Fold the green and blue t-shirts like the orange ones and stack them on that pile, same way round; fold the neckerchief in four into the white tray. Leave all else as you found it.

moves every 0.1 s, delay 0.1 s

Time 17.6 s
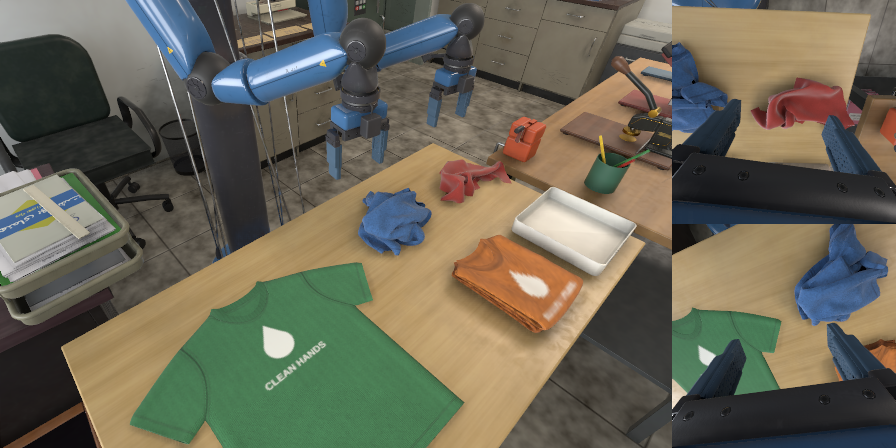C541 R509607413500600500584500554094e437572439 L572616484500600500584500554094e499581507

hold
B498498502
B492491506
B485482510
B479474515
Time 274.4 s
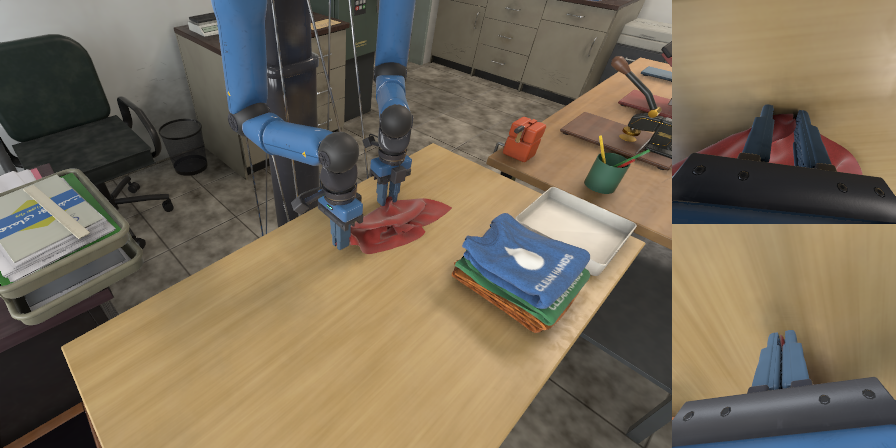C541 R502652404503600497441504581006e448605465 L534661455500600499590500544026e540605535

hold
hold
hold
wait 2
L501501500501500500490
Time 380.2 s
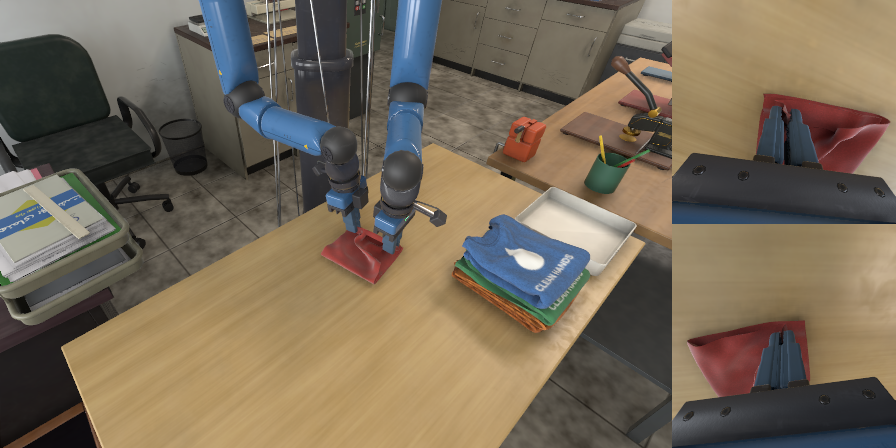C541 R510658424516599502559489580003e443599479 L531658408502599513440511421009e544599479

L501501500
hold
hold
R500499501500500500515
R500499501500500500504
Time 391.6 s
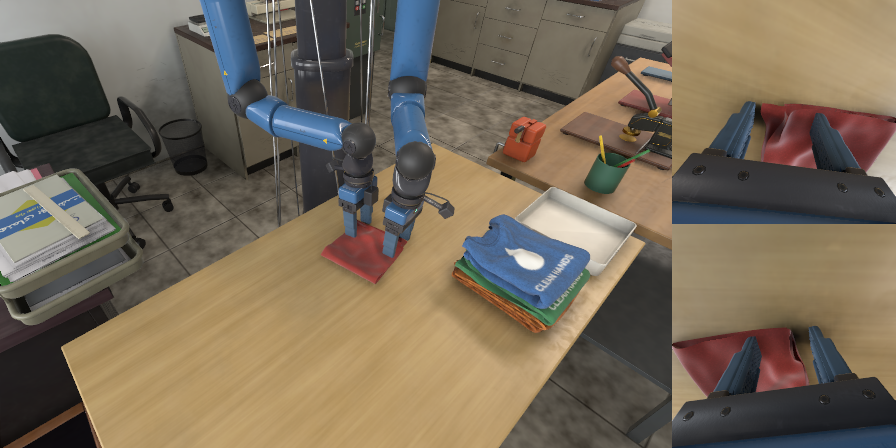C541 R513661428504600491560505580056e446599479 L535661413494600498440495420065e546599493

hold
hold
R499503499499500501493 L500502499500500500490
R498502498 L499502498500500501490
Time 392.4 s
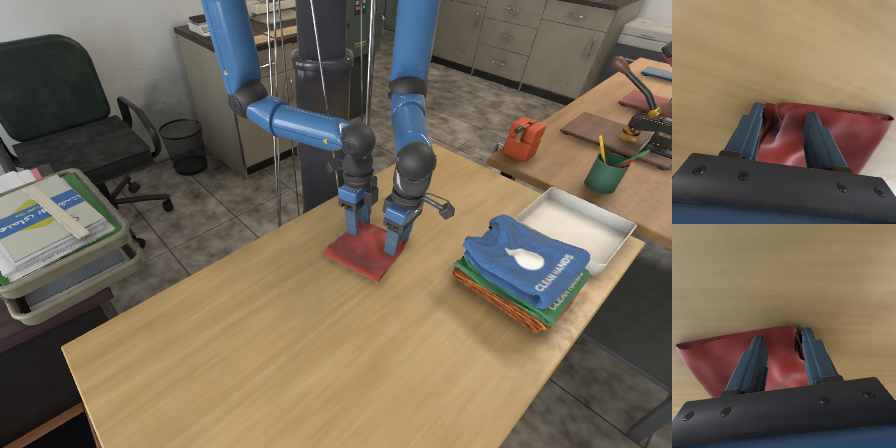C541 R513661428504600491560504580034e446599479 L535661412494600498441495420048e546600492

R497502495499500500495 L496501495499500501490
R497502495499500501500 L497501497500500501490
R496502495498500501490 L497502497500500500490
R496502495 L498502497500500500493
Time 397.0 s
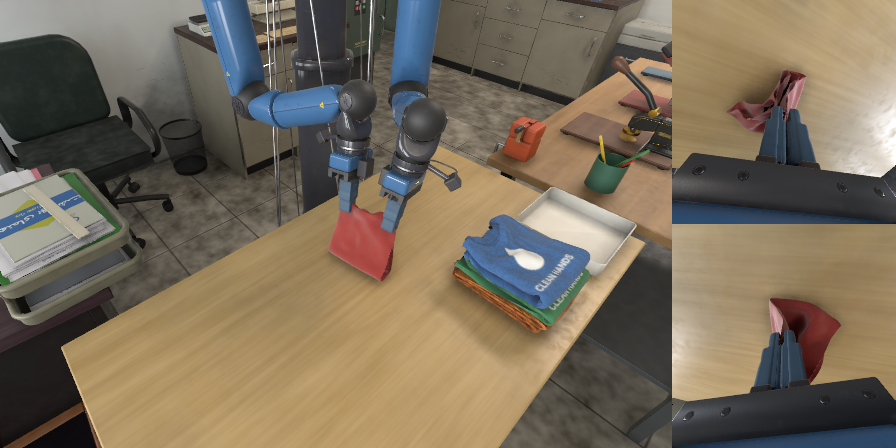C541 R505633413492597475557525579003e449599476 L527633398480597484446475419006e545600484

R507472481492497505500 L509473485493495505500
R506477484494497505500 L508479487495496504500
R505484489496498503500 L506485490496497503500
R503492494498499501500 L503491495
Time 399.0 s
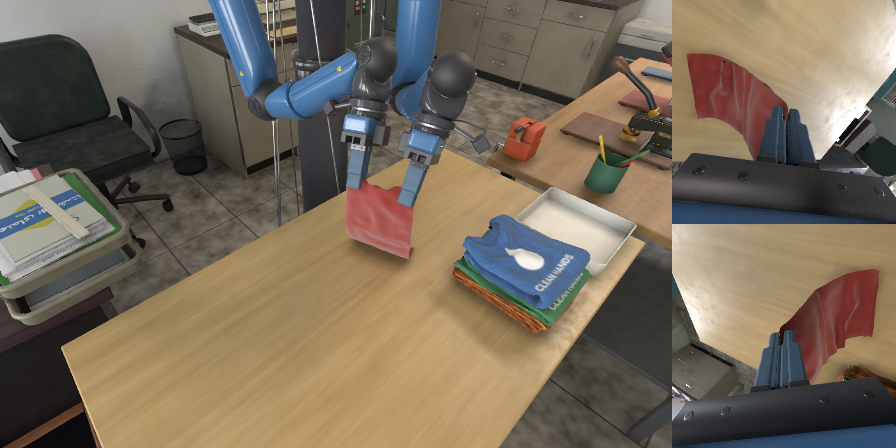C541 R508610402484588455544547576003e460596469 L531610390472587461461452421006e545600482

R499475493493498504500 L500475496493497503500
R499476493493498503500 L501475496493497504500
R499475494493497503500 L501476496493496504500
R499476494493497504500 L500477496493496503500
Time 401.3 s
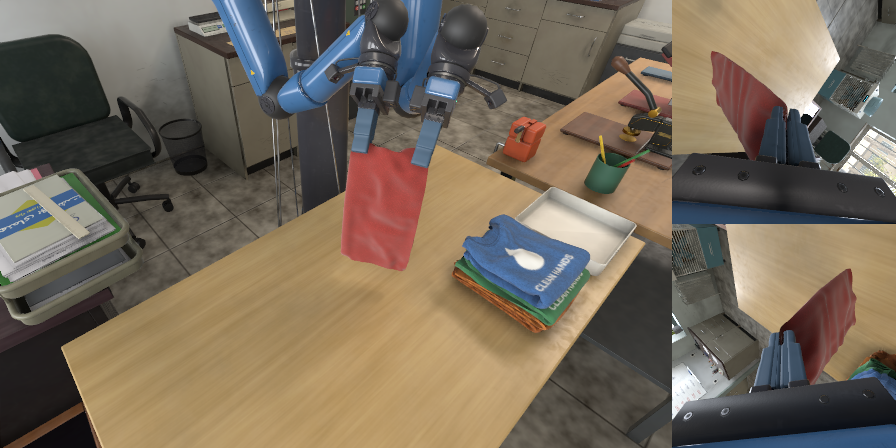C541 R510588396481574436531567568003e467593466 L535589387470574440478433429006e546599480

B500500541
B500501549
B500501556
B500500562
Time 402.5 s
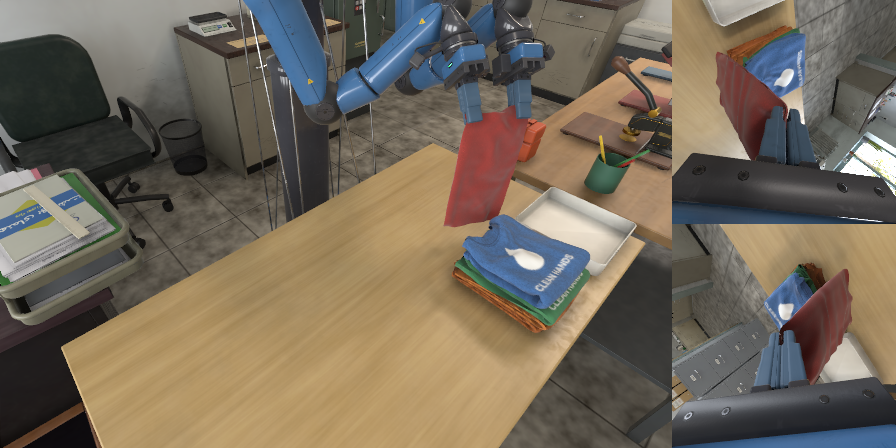C541 R569588427520574436488567573003e493593460 L595588432509574434522433429006e552599514

B500501572
B500500568
B500500562
B500501556
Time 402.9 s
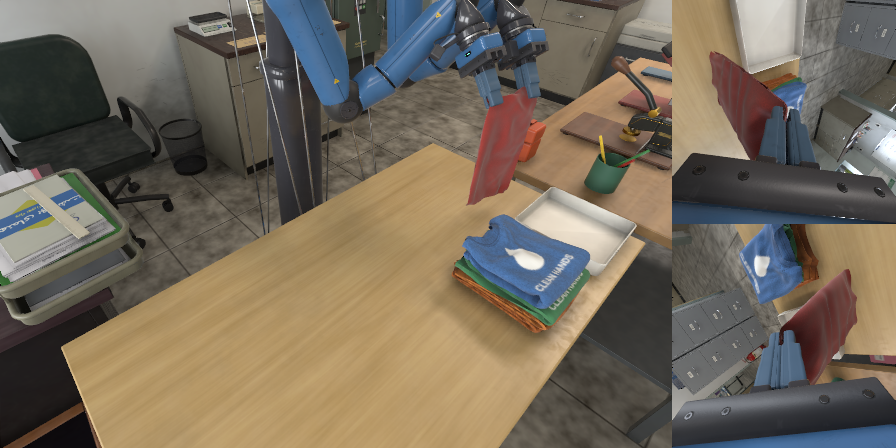C541 R585588446534574442472567569003e503593461 L608589457524574437537433435006e548599528

B500501549
B500500541
B500500532
B500500523
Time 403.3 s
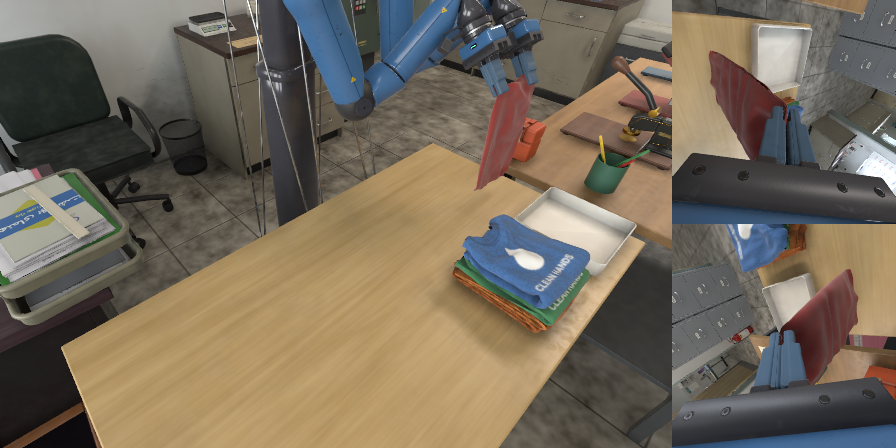C541 R593588461542574448462567564003e511593464 L615589475533574442546433442006e544599538

B500500514
B500500506
hold
hold
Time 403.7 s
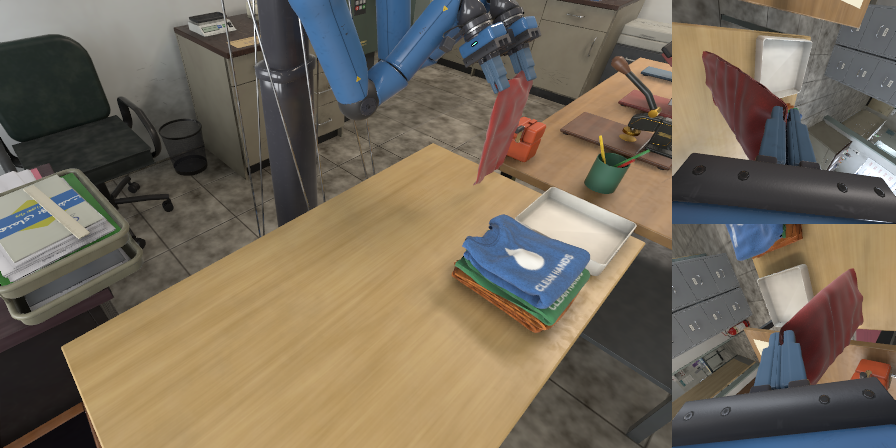C541 R594588463544574449460567563003e512593465 L615588479535574442548433443006e543599539

hold
hold
hold
hold
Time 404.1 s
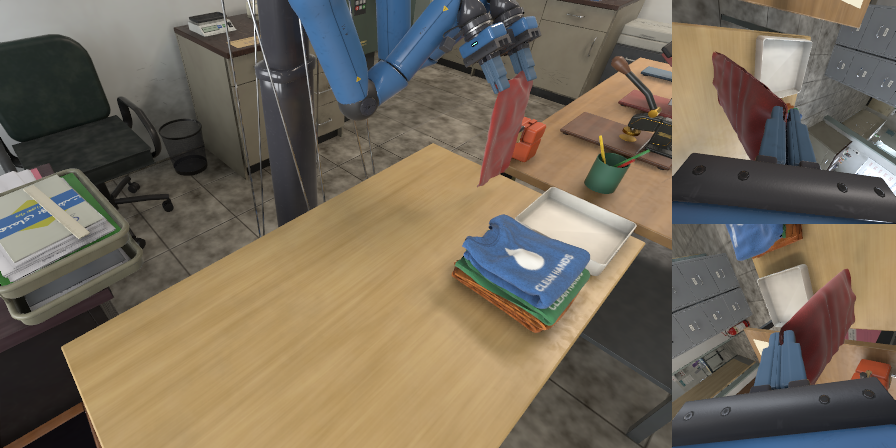C541 R594588463544574449460567563003e512593465 L615589479535574443548433443006e543599539

hold
hold
hold
hold
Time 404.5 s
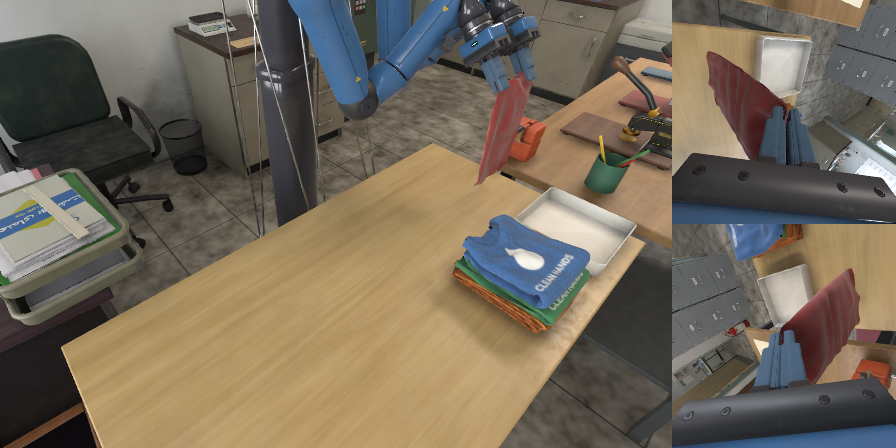C541 R594588463544574449460567563003e512593465 L615589479535574443548433443006e543599539

hold
hold
hold
hold
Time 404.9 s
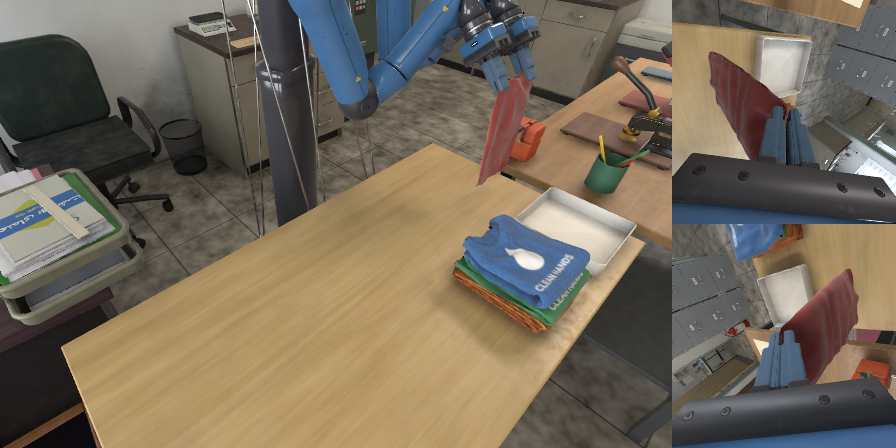C541 R594588463544574449460567563003e512593465 L615589479535574442548433443006e543599539

hold
hold
R504497494 L504496495
R508493488500499500500 L508492489500499500500
R513491483500498500500 L511490484501498500500
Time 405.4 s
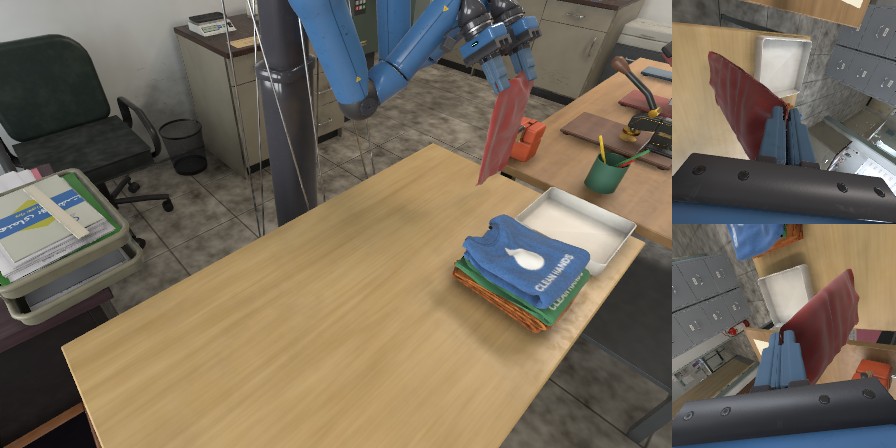C541 R595587462544574449460567563003e513593464 L616588478535574442548433443006e544599538

R515491480501498500500 L514489481501498500500
R516491479501498501500 L515489480501498500500
R515491480500497501500 L515490481
R515492481 L514492482500498501500
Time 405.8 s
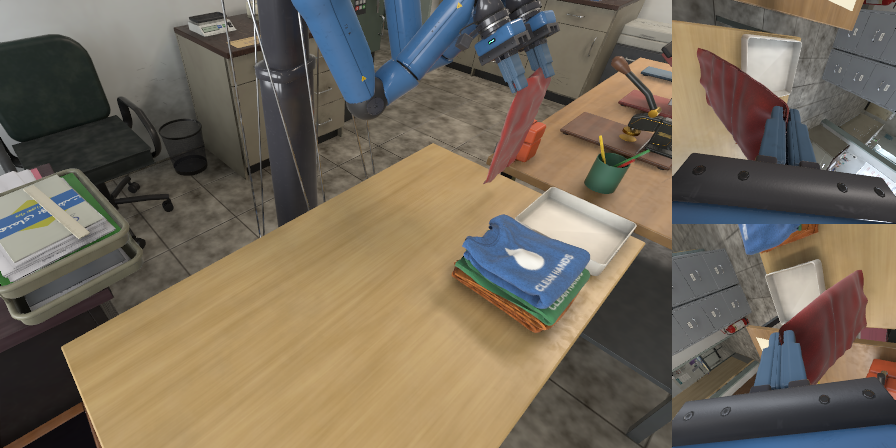C541 R601583454544575451458566563003e518591462 L622583470536575445549434443006e554597532

R515494481500498500500 L514493483
R514496481 L514495483501498500500
R514497481501499500500 L514496483
R515498481501499500500 L513497482
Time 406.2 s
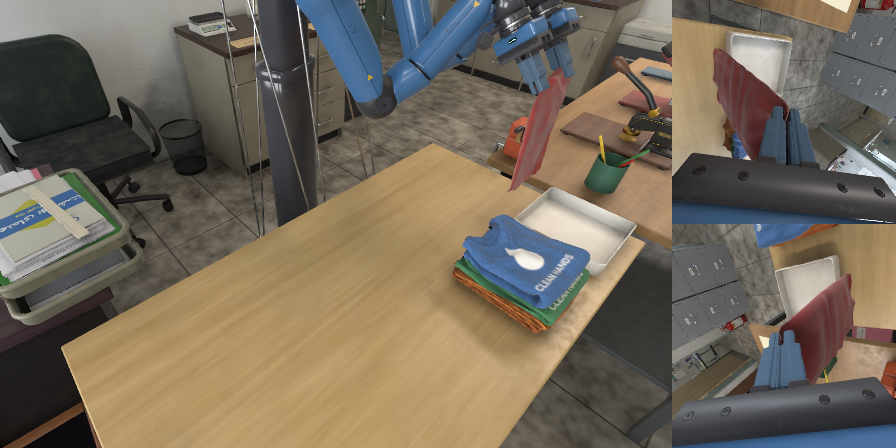C541 R608581445545575453456565561003e523589459 L628581462537576446552435444006e562594525

R515497482501498501500 L513498483501499501500
R514497483 L514498484
R514498483500499500500 L514498484
R513499485500499500500 L512498485500499500500
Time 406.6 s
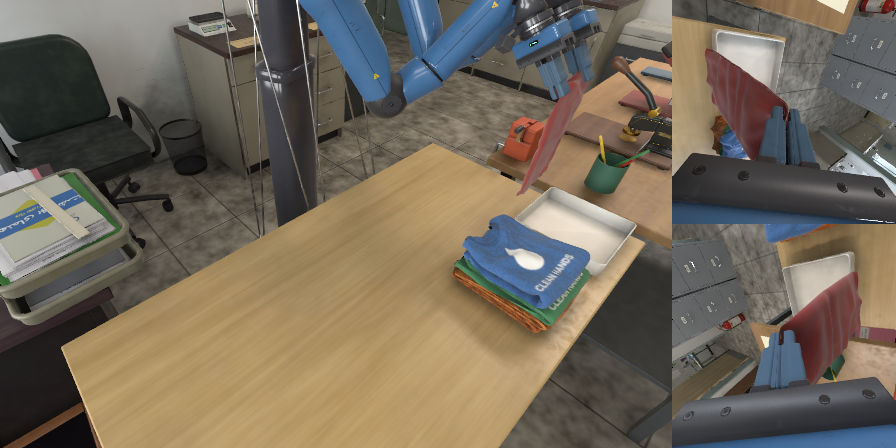C541 R614580437545577455454564562003e528587456 L634580454537577448553436444006e567591519

R511499486501499501500 L511498486
R509499489 L509499489501499501500
R506499492500499500500 L506500492
R503500496 L503500496
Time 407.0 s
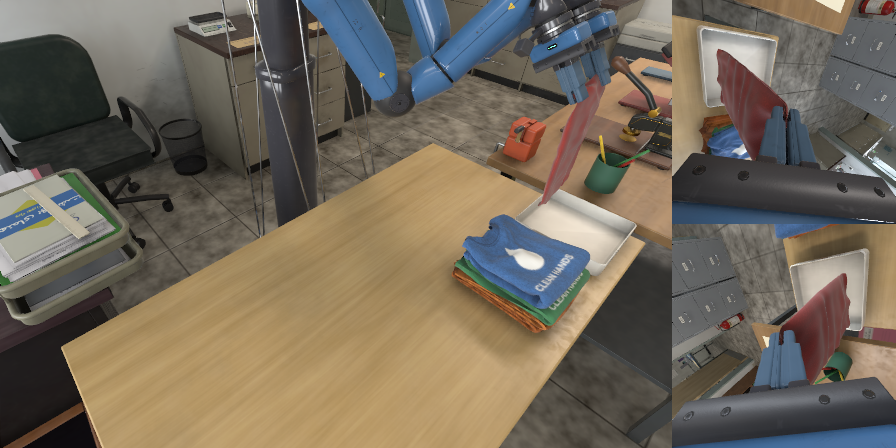C541 R620580431545577456453563562003e532585453 L640579448537578449554437444006e572587514

hold
hold
L499499501
hold
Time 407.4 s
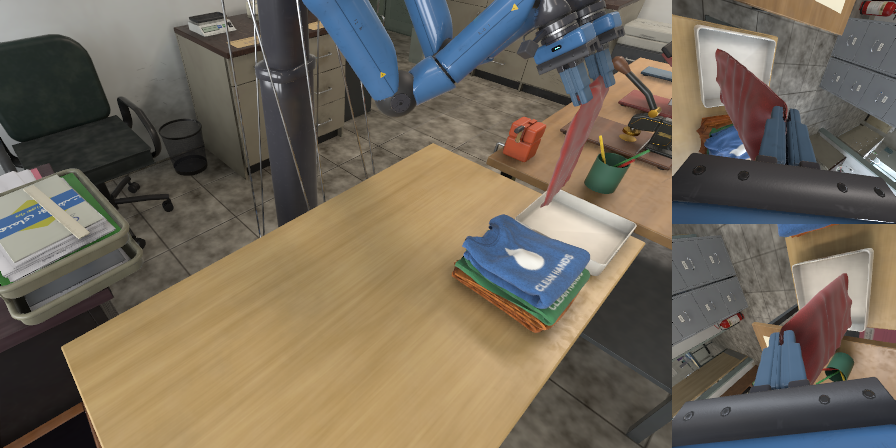C541 R620580430546577456452563561003e532585452 L640579447537578449554438444006e572587514

hold
R500501500 L500502500
R500507500e500508500 L500507500e499508500
R499515501e500516500 L500515500e500517500
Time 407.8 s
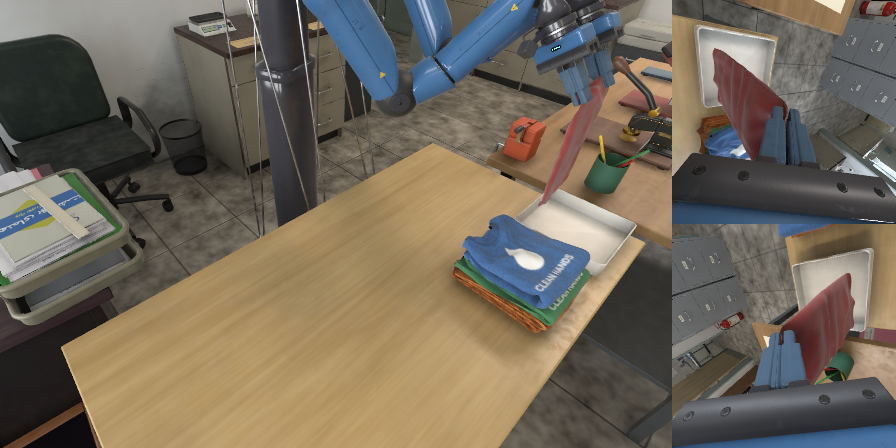C541 R620580430546577456452563561003e532585452 L640580447537578449554437444006e572587514

R499522500e499521500 L500522500e499521500
R500525500e498522500 L500525500e497522502
R501524500e498521500 L500523500e498522502
R500520500e500520500 L499519500e499520500
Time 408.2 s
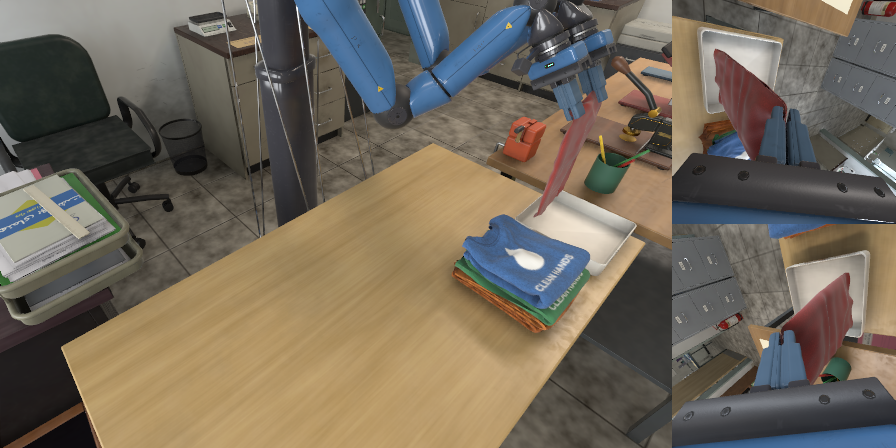C541 R620591430546577456452563561003e531596452 L640590447537578449554438444006e571598515

R499517500e501519500 L499517500e500519499
R499512500e504517500 L500513500e503518498
hold
hold
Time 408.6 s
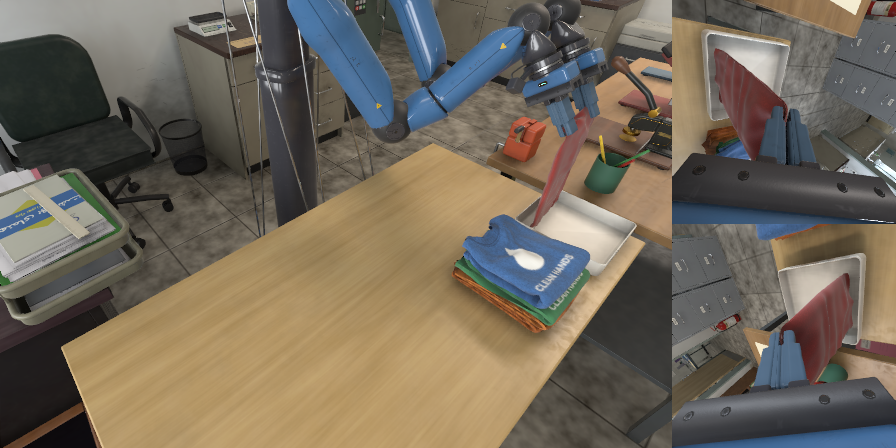C541 R620597430546577456452563561003e532603452 L640597447537578449554437444006e572605514

hold
hold
hold
hold
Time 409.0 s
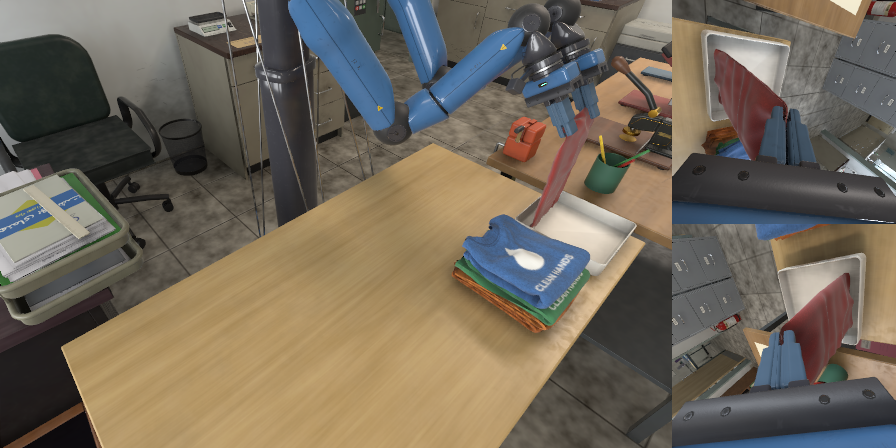C541 R620597430546577456452563561003e532602452 L640597447537578449554437444006e572604514

hold
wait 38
R500500500
R502502498501500500500 L502501498
R504503495501500501500 L504503495501500501500
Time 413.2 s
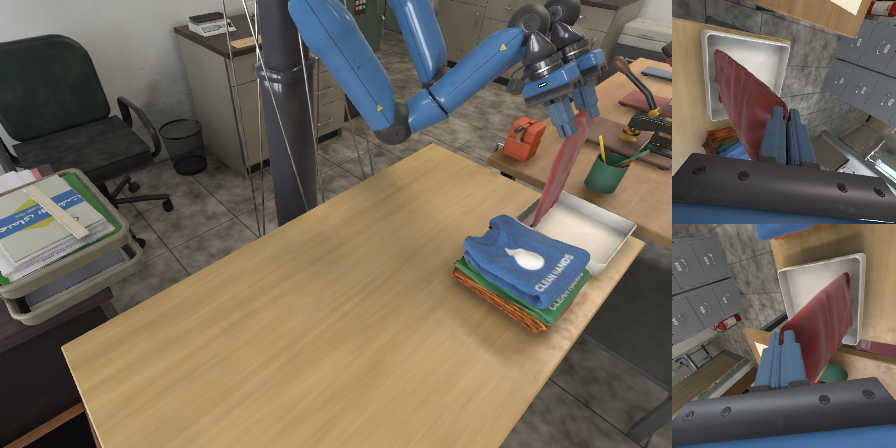C541 R620597430546577456452563561003e532602452 L640597447537578449554437444006e572604514

R506505493502500501500 L506506493502500501500
R508508491502500502500 L508508491502500501500
R509509490502499502500 L509509490502500502500
R509510490502499502500 L509510490502500502500
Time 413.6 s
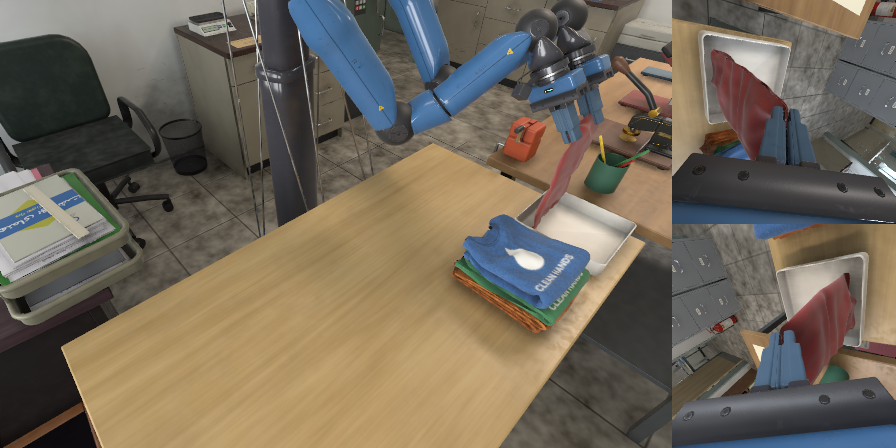C541 R623600427544579458451560563003e533601450 L643599444536579451555440443006e574603512

R509512490503500502500 L508513490502500502500
R509513489503500502500 L509513490502500502500
R509514489502499502500 L510513489503500502500
R510515489502500502500 L510515488503500502500
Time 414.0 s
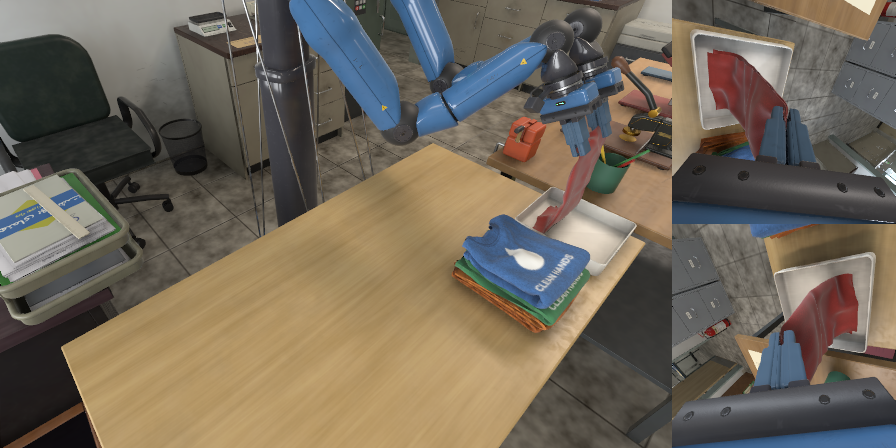C541 R627605422542582462449556565003e536600447 L647605439533582453557443441006e576600509

R510516488503500502500 L510516488503500502500
R510516488503499502500 L510516488503501502500
R511516488503499502500 L511515487503501502500
R511516488503500503500 L511516487503500503500
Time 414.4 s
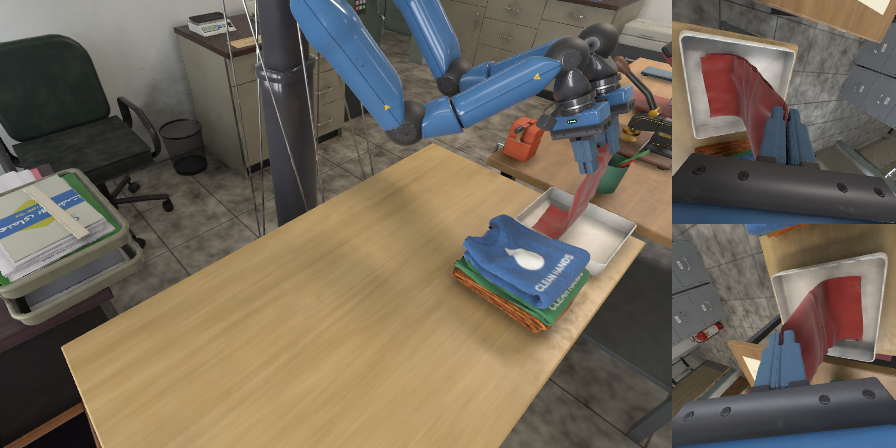C541 R632612416539585465447552567003e538598444 L652612434530586457559449437006e580597505

R510516487503500503500 L510516488502500503500
R510515488503499502500 L510516489502500502500
R510515488502499501500 L510515489502500501500
R510515489502500501500 L510514489502500501500
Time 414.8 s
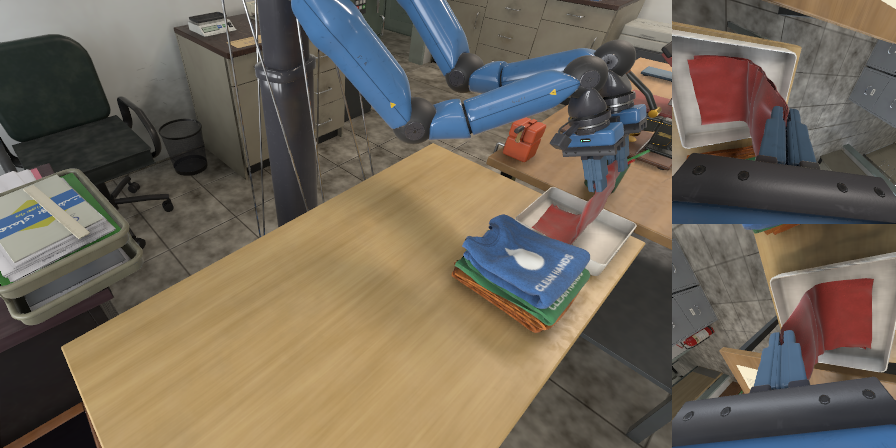C541 R637620411535588469444546569003e541595440 L657620428526588461561454435006e584591501

R509515489502500502500 L510514489502500501500
R509514489 L509515489502500501500
R509514490502500501500 L508514490501500502500
R508512491502500501500 L508512492501500501500
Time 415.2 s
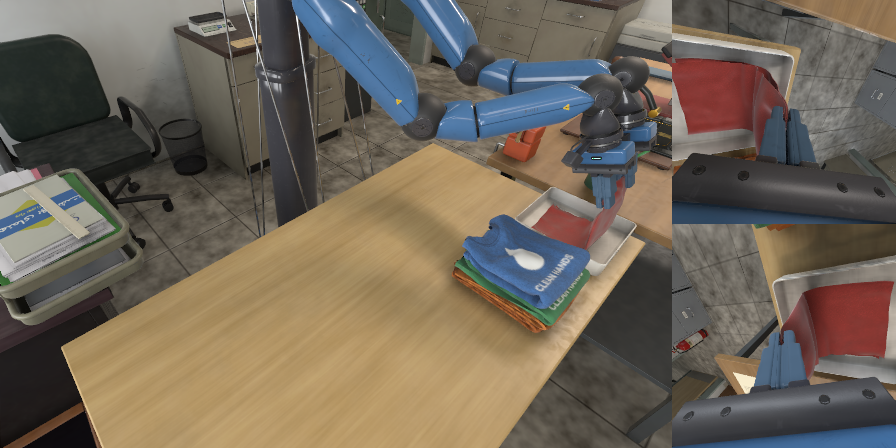C541 R641627406533590472443543570003e545591437 L661627423524590464561457434006e588585497

R506509493 L507509494501500501500
R504506496501500501500 L504506495
R501503498 L502502498
hold
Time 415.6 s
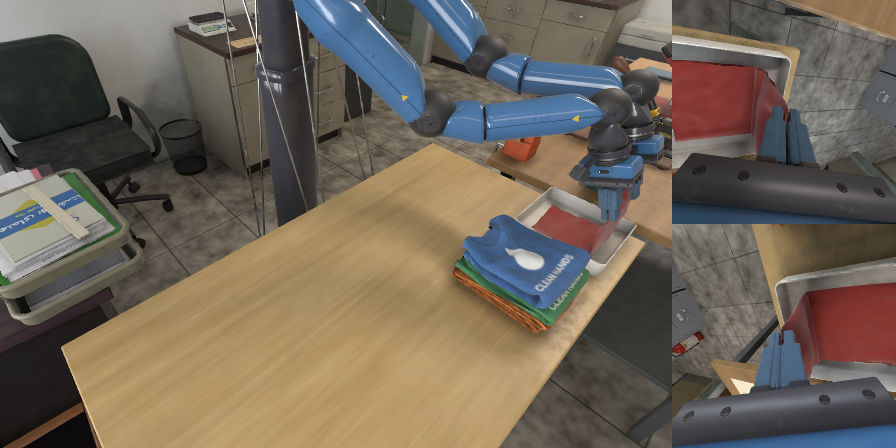C541 R644632402532591474443541571003e548587435 L664631420522591465562459433006e591579493

hold
L499500500
hold
hold
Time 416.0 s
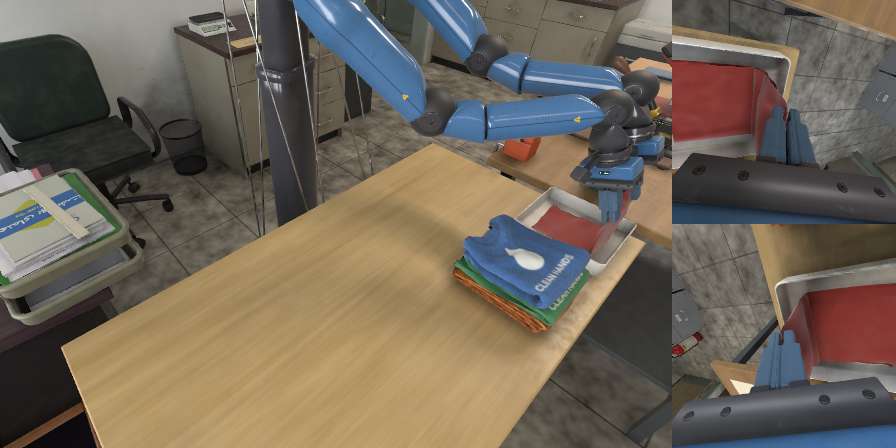C541 R644632402532591474443540571003e548587435 L664631419522591465562459433006e592579493

R501499501
hold
hold
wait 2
R500500500
